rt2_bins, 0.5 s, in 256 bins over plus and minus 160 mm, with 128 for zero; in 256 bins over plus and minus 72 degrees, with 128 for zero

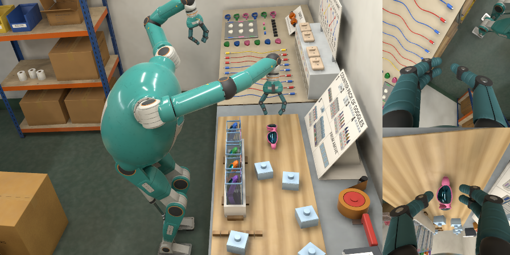R 581 13 85, -1 -39 -92, 100 -1 0, 50, tips 0 -34 145, 12 33 146, -12 33 146. L 228 422 268, 18 0 -98, -85 -50 -16, 16, tips 0 17 145, 12 -16 146, -12 -16 147. Base. Camera 460 -1569 1220, -14 79 -60, 99 9 -11

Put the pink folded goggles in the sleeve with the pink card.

0 128 110 90 127 126 127 154 128 128 128 128 128 128 128 128 128 128 128 128 128 128 128 223 128 128 128 128 128 128 128 128 128 128 128 128
